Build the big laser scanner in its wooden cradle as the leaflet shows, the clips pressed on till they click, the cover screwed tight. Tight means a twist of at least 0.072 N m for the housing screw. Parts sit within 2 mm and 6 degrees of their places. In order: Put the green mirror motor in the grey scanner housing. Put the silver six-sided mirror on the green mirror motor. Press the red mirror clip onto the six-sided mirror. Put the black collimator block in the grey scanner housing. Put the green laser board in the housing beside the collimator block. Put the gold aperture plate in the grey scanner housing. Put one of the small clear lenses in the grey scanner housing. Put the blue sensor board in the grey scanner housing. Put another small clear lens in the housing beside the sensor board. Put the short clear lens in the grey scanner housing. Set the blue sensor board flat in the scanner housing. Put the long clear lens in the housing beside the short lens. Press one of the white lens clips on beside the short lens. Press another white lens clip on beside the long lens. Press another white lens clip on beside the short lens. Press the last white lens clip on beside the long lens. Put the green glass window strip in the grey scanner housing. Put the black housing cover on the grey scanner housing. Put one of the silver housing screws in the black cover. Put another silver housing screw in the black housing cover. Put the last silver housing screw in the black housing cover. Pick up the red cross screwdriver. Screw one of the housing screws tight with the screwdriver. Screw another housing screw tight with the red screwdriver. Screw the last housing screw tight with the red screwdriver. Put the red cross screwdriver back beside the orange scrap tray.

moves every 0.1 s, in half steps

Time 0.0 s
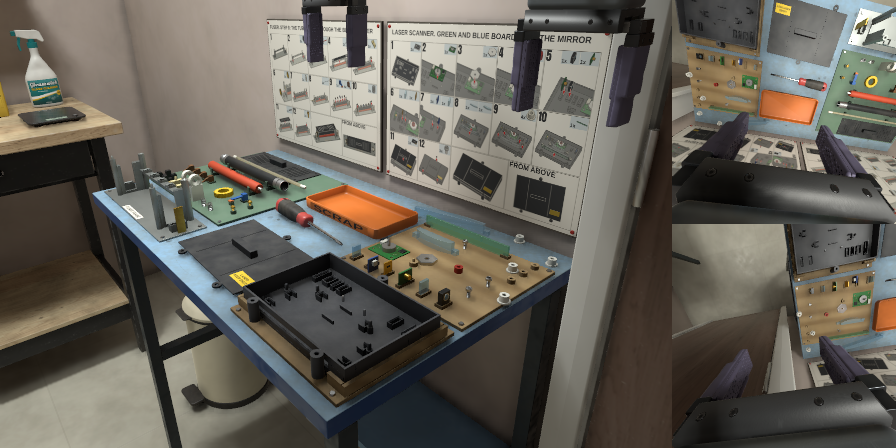C524 R558534379500600500438500579094e508477303 L498527455500600500438500579094e435480390

hold
hold
R495502497502500500500
R488504490504498501500
R483508480506496501500
R477510471506496501500
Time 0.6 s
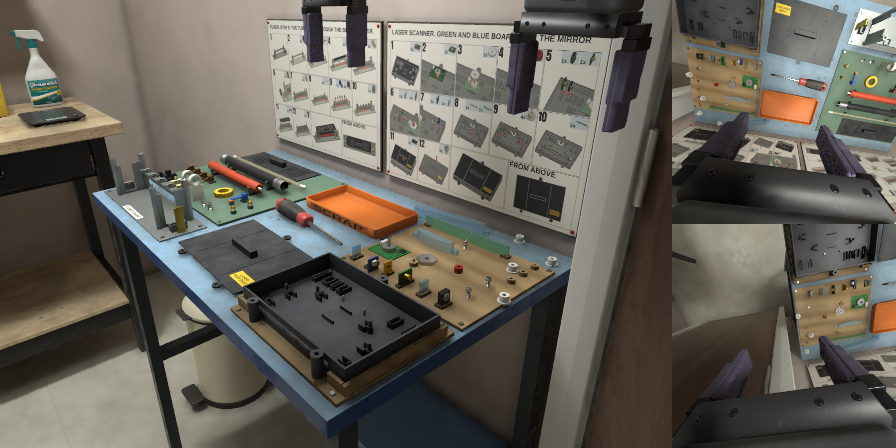C524 R556534377500600503437497578094e505479300 L498527455500600500438500579094e435480390

R474510462508496501500
R471508454510496500500
R467506442510496498500
R465500433510494496500
R466494422509494494500
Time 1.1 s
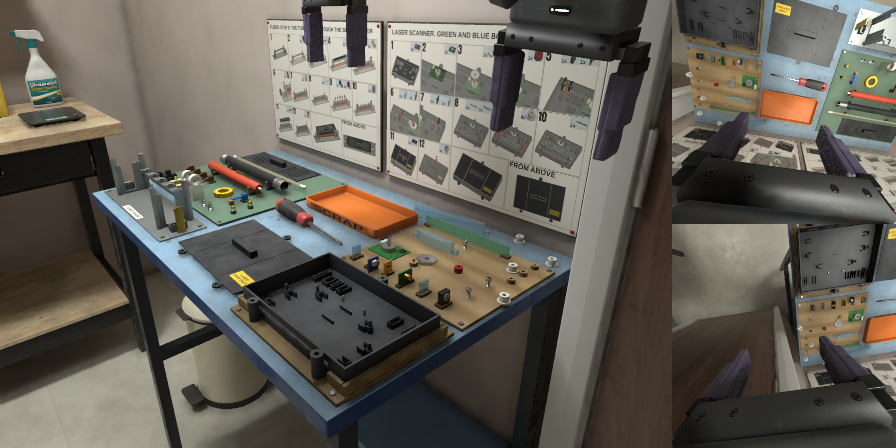C524 R548536363500599512434491574094e492487285 L498527455500600500438500579094e435480390

R467490416509496493500e428518428
R466484410507496493500
R468478410503496491500
R468472412502496490500
R471468416500496490500e437492437
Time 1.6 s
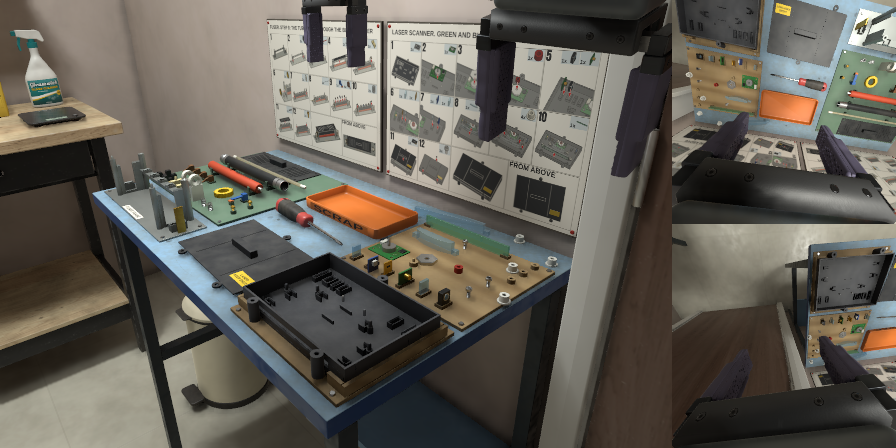C524 R539530339508598518430493571094e472490265 L498527455500600500438500579094e435480390

R474468425498496490500e445488448
R478470439498496490500e454488455
R482474448499496492500e462488462
R486480462499496494500e471490472
R490486477
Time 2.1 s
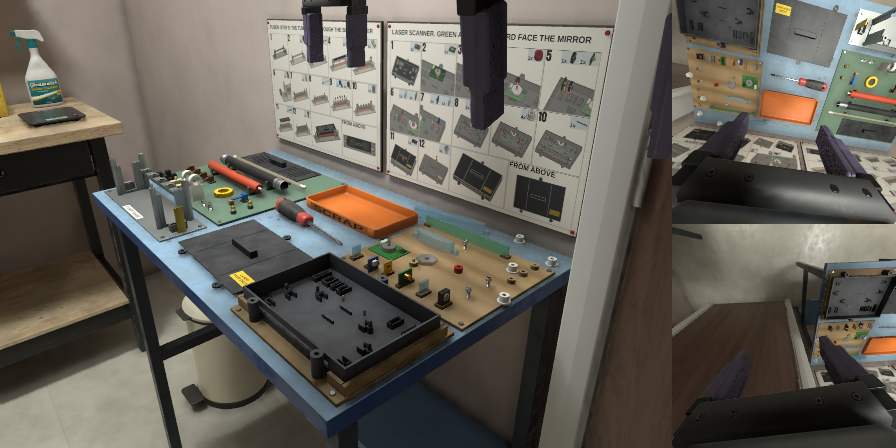C524 R533522322516597518427499568094e460487253 L498527455500600500438500579094e435480390

R496494490
R500498498
hold
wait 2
L500500498
L497504492
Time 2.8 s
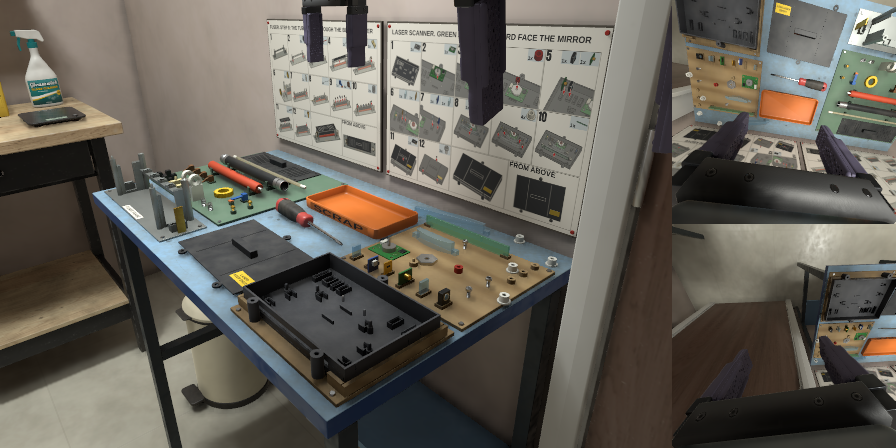C524 R532521321516597518427499568094e459486253 L498527455500600500438500579094e435481390

L493510481504502499500
L487516466506504501500
L480522452506504501500
L477522441508504499500
L472522425508504497500e446526440
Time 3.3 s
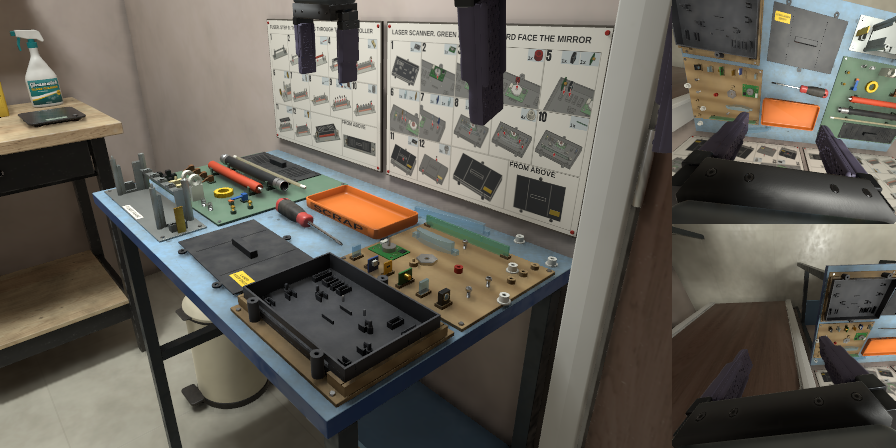C524 R532521321516597518427499568094e459486253 L494531445500600506441496580094e426486382

L470520412508506497500e440524430
L467514404505506495500e432520430
L465506396505506493500e428514426
L465500392503506491500e427508424
L465494394501506492500e430500428
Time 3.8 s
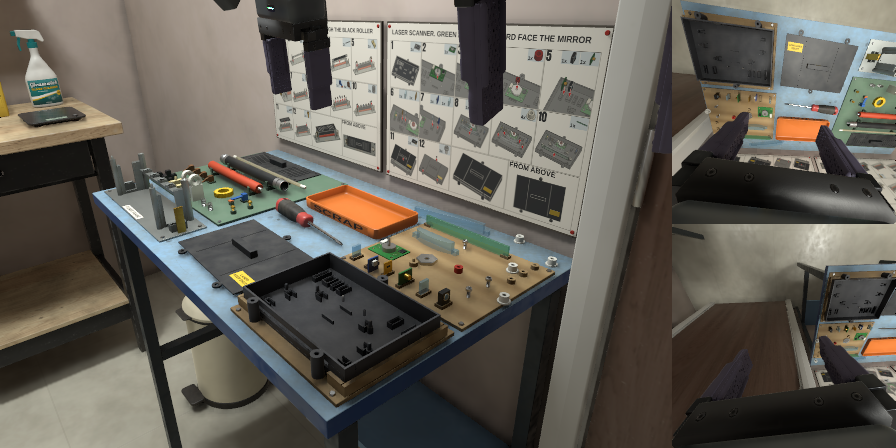C524 R532521321516597518427499568094e459486253 L485534418506599511445494583094e407490363

L466486398500506490500e437494431
L469482408498504490500e441490436
L471480420497504492500e451488445
L478480437497502494500e463488455
L485484454499502494500e474490466
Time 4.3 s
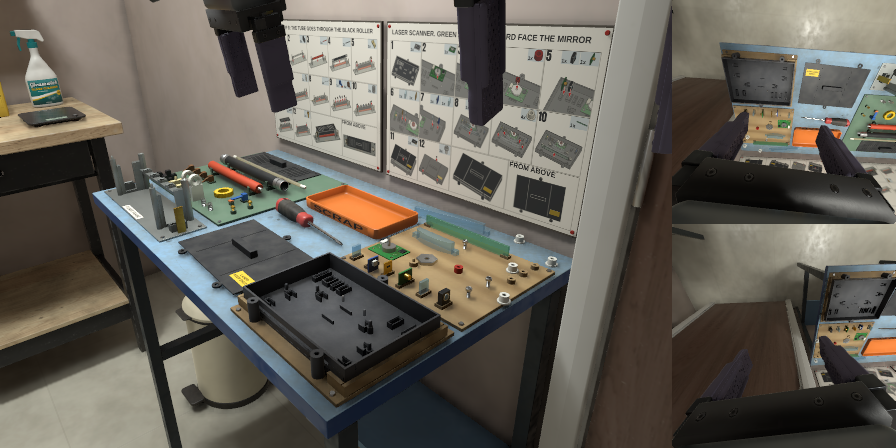C524 R532521321516597518427499568094e459486253 L477529394515598511448499585094e391488348

R500500500 L489490471e484494478
L494496489e496496486
L500500498498500500500e501498494
Le501500496
hold
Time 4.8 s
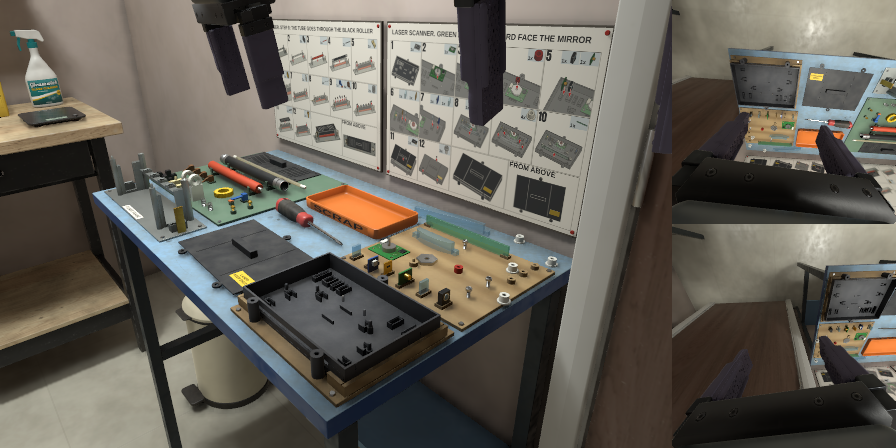C524 R532522321516597518427500568094e459486253 L475528390516598510448500586094e389487345

hold
R500506500 L500506500e500506500
R500522500e505522493 L500522500e500520500
R500538500e505536493 L500538500e498536502
R500546500e503542495 L500546500e497542505
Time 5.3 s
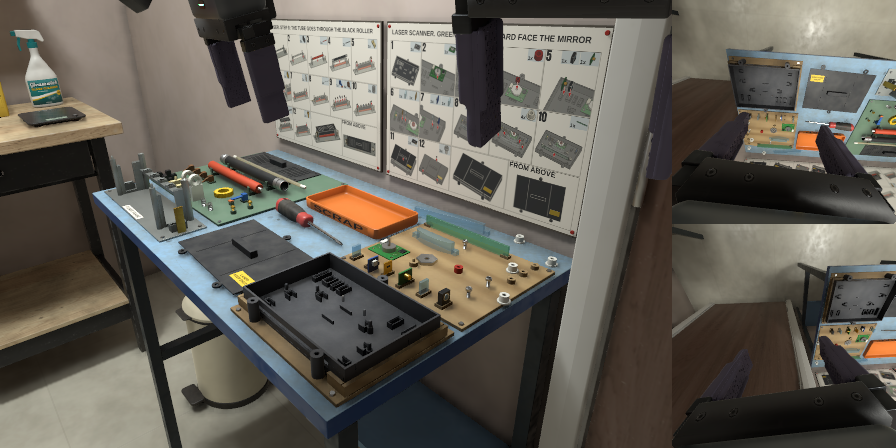C524 R532526321516597518427500568094e459490251 L475533390516598510448500586094e389491345

R500548500e503542495 L500548500e495542505
R500546500e502542498 L500546500e498542502
R500534500e499542506 L500534500e505540493
R500516500e497528509 L500516500e506528489
Re499510504
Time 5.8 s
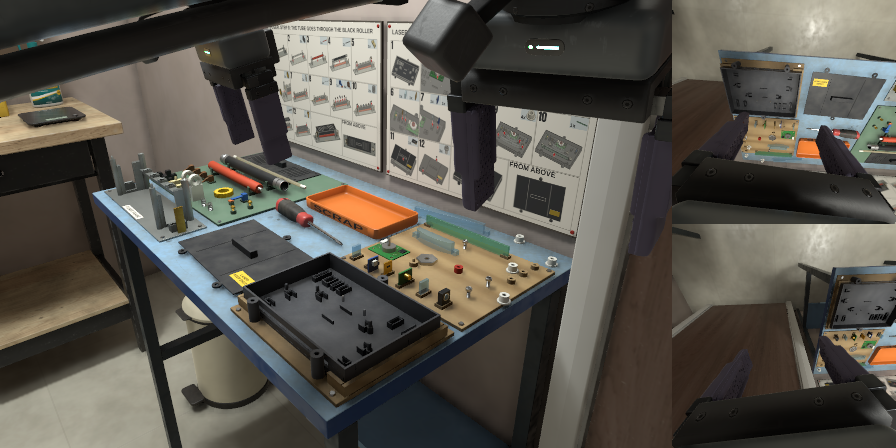C524 R532536321516597518427500568094e459501252 L475543390516598510448500586094e389502345

Re502500500
Re502498500
hold
hold
B502503500
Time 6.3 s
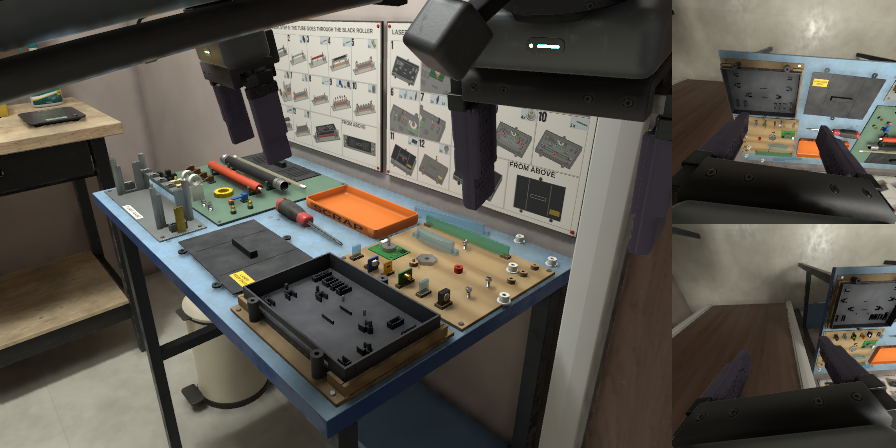C524 R532536321516597518427500568094e459501252 L475543390516598510448500586094e389502345

B506511500
B511520500
B515528500
B520536501
B524543501
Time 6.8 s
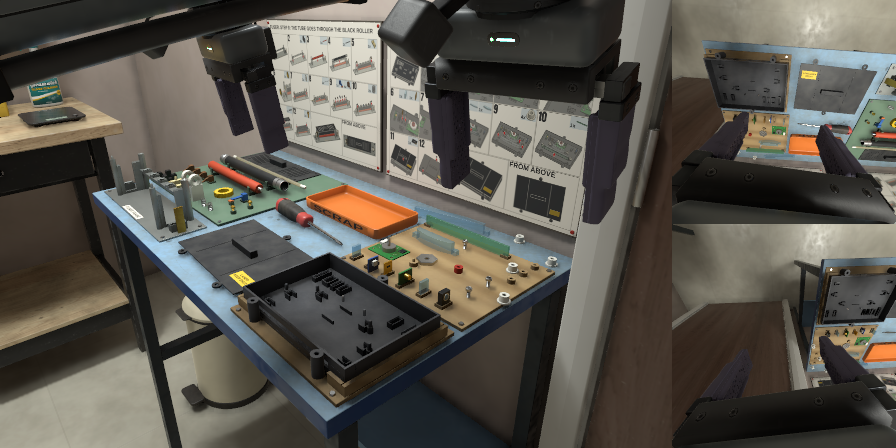C524 R530536334516597518427500568094e457501265 L473543403516598510448500586094e387502358

B527549501
B529553500
B531556500
B532558501
B532559501
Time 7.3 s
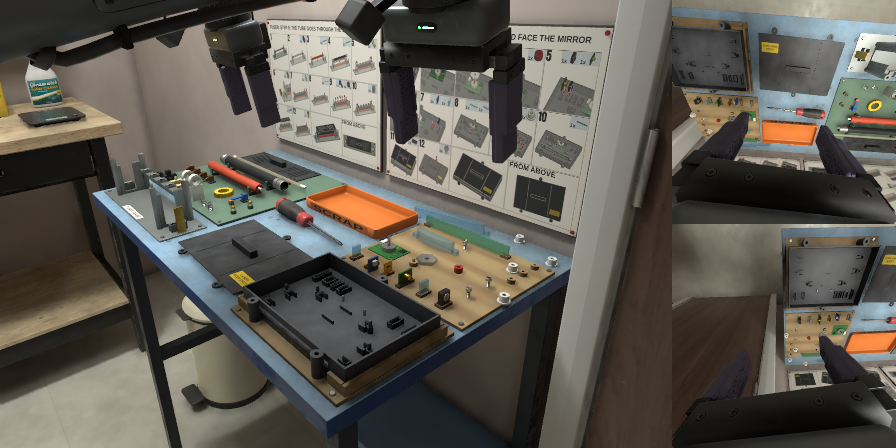C524 R525536368516597518426500568094e452501299 L467543437516598510448500585094e381502392

B532558501
B531556501
R500500500 B529553501
B527548500
B524543500
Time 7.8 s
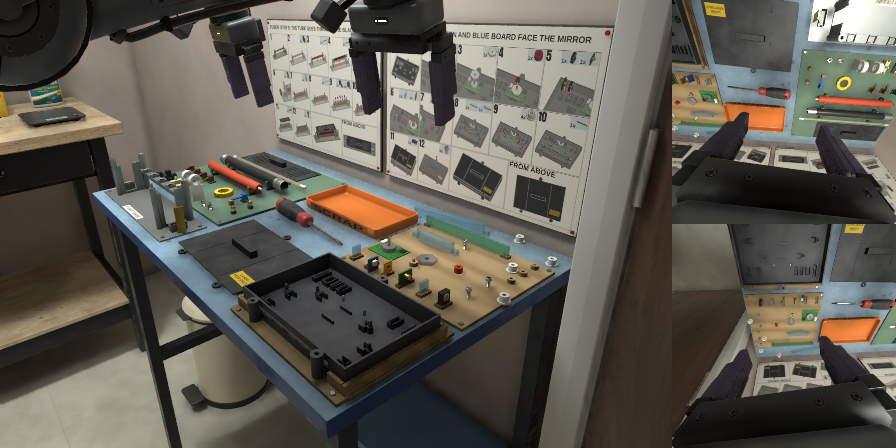C524 R519536403516597518426499568094e446501333 L461543471516598510448500585094e375502425

B520536500
B515528501
B511520501
B506511500
hold
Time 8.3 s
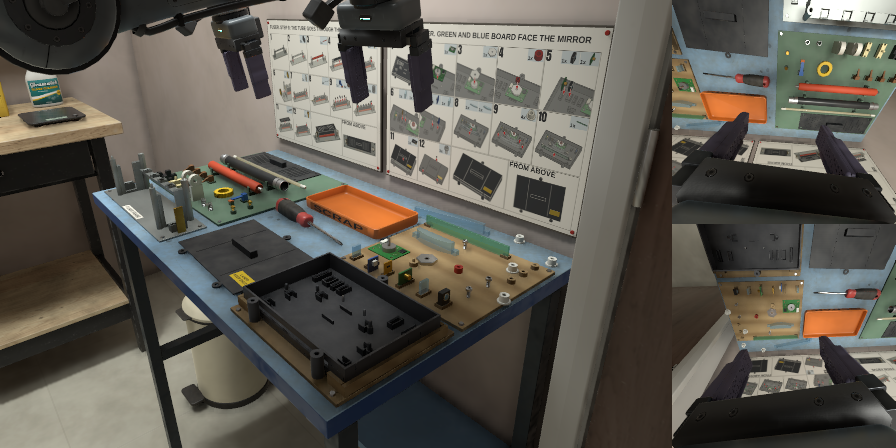C524 R516536419516597518426499567094e444501348 L458542487516598510448500585094e373502441

hold
hold
hold
hold
hold
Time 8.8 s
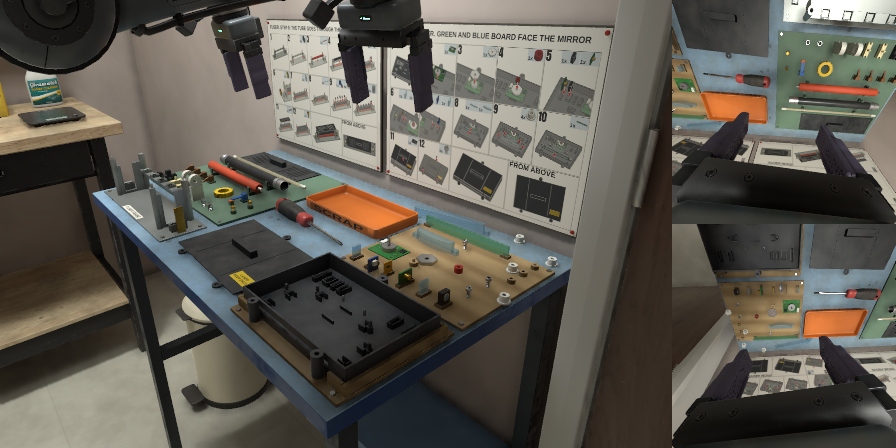C524 R516536418516597518426500567094e443501348 L459543487516598510448500585094e373502441

R500510502500510502460
R501520506501520504460
R504536510501534506460
R504548512499548508500
R502556512499556508500
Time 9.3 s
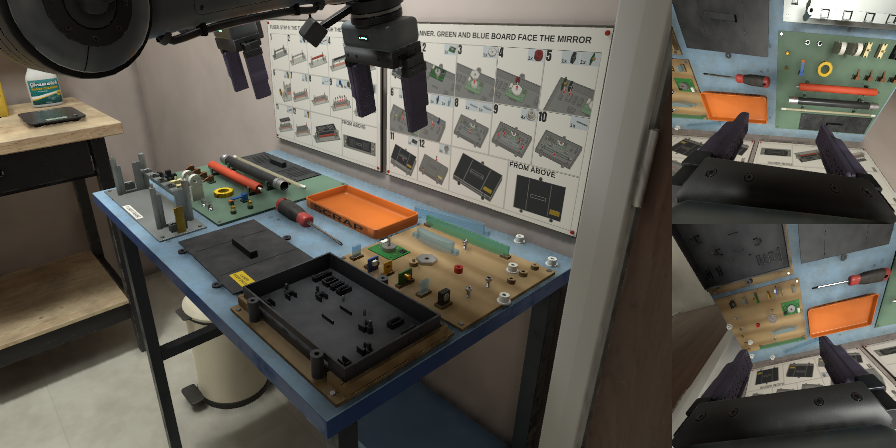C524 R517544420516598514446497584087e453502342 L459543487516598510448500585094e373502441

R502560514501558508460
R502560514502560510460
R501560516502560510473
R501560516502560510500
R500560514500560510500
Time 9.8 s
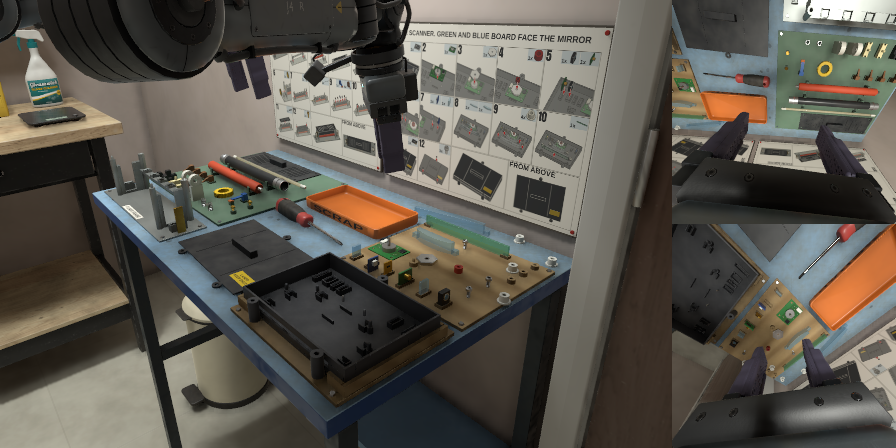C524 R517561424513599506501494600043e464503343 L459543487516598510448500585094e373502441

R501560516500560510500
R501560516501560508500
R501558516501558508500
R501558516500558510500
R501556516500556510500
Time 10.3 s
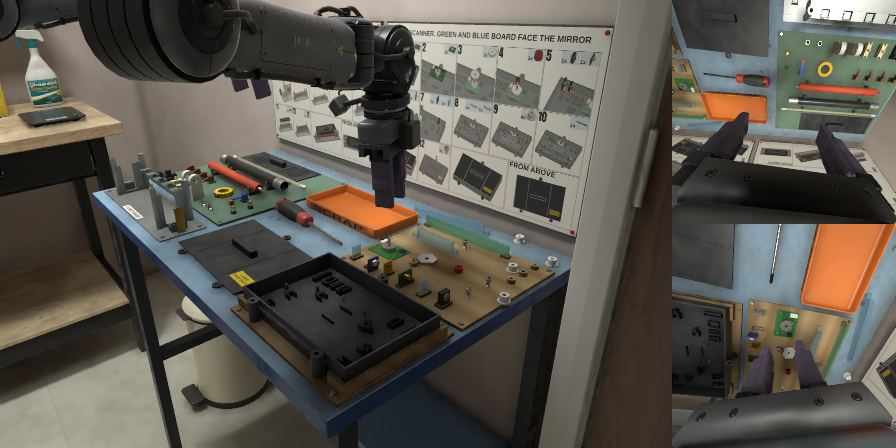C524 R517577428505600500555497583032e464505355 L459543487516598510448500585094e373502441

R500550514501552508500
R500538510501540504500
R501524506500524502500
R500512502500512502500
hold
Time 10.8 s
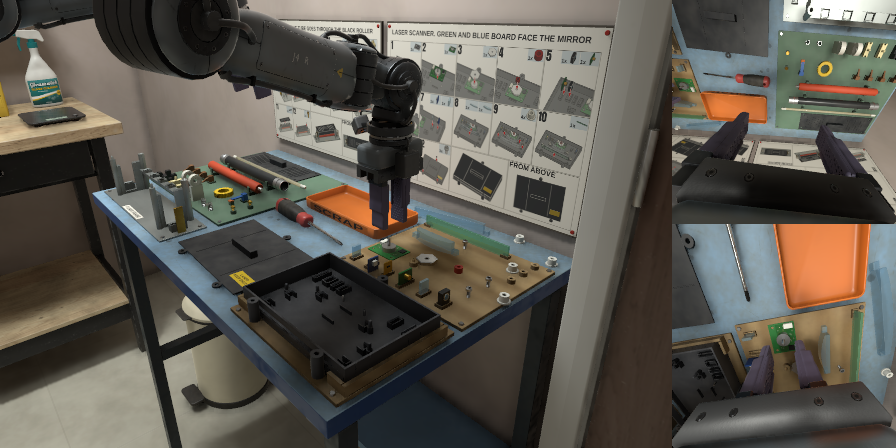C524 R517586431500600500579500562032e462505365 L459543487516598510448500585094e373502441

hold
hold
hold
R500508500
R502518498
R501528496
